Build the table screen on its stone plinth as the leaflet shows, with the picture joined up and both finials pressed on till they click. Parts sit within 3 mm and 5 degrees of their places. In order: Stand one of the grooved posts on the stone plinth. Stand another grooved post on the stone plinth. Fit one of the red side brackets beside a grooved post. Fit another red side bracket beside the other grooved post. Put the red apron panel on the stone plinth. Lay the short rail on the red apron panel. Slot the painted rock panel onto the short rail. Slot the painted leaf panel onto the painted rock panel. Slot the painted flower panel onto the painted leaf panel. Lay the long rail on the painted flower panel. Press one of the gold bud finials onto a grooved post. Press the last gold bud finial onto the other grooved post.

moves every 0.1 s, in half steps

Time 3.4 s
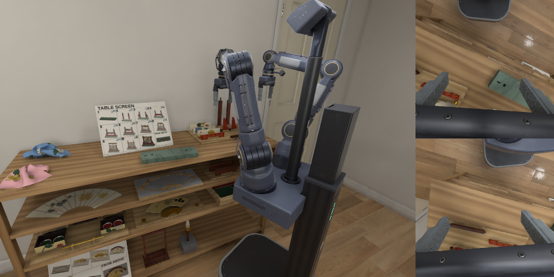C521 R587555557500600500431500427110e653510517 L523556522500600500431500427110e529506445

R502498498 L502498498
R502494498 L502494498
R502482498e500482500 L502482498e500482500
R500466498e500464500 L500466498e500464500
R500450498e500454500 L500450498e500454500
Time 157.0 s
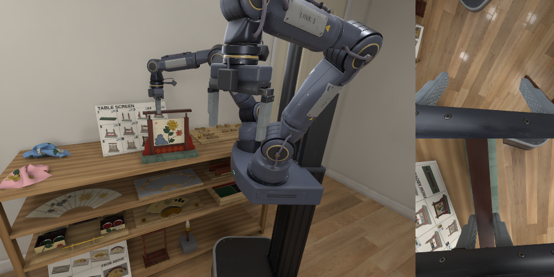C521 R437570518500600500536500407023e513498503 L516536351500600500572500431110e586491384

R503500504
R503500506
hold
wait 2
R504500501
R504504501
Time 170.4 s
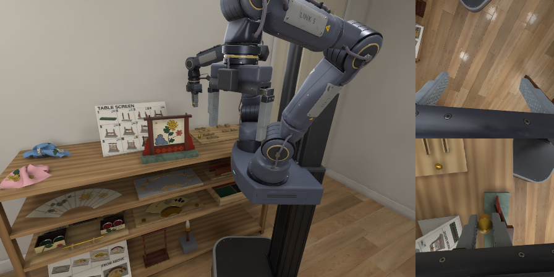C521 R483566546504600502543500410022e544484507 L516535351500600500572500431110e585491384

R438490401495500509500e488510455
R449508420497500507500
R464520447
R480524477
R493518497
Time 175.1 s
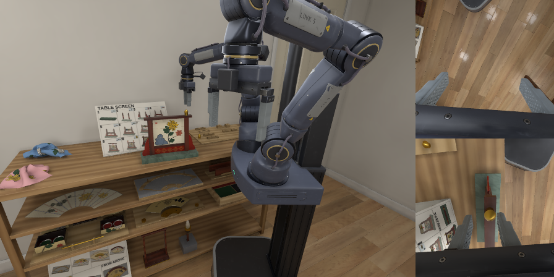C521 R475562537500600501543501410037e543485502 L516536351500600500572500431110e585491384

R523502585
R525530595
R525554593e476502545
R525566581
R526576577
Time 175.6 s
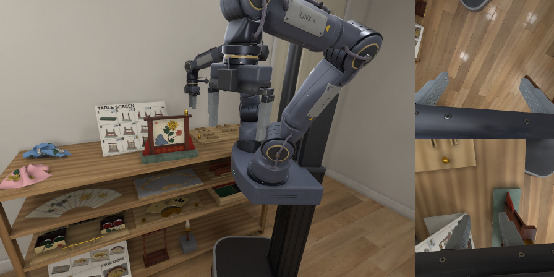C521 R480572559500600500543500410043e539485513 L516535351500600500572500431110e585491384

R526580577
R524584577e451518545
R521584573
R518584568
R517582564e441534547
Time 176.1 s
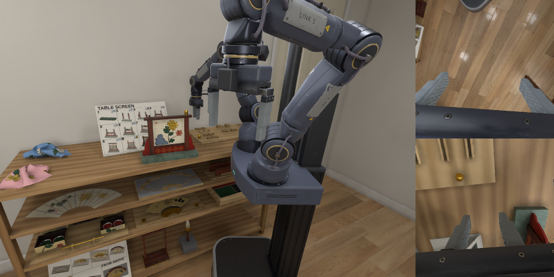C521 R485594577500600500543500410043e526490525 L516535352500600500572500431110e585491384

R518584566
R521586571
R521580571
R519568562
R514548546
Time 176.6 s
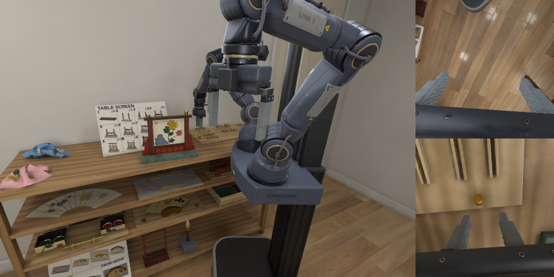C521 R490614594500600500543500410043e513501540 L516535352500600500572500431110e585491384

R510532531e478528526
R505514515
R503504506500500500500
hold
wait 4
R502498498
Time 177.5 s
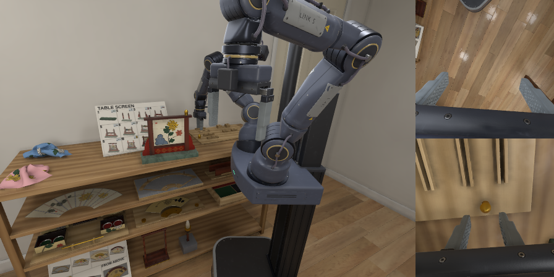C521 R490617597500600500543500410043e510505543 L516535352500600500572500431110e585491384

hold
hold
hold
R504520499
R504540497
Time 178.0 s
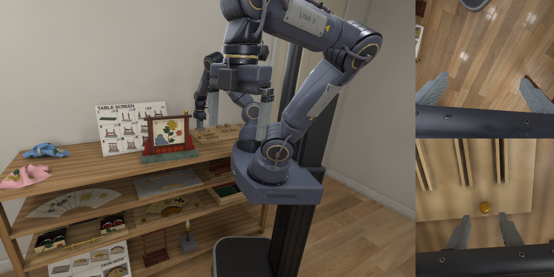C521 R491620596500600500543500410043e510505544 L516535352500600500572500431110e585491384

R502556500
R500558502
R503550504
R502538502
R502524500
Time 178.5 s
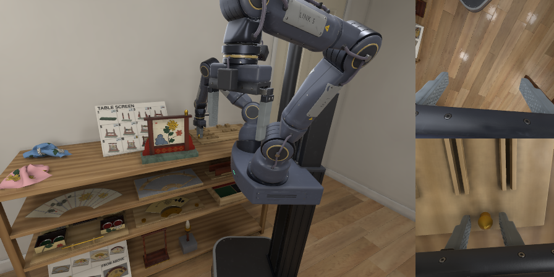C521 R490632597501600500543500410043e505512549 L516535352500600500572500431110e585491384

R500512500
R500506500
hold
hold
R502498500500500500477
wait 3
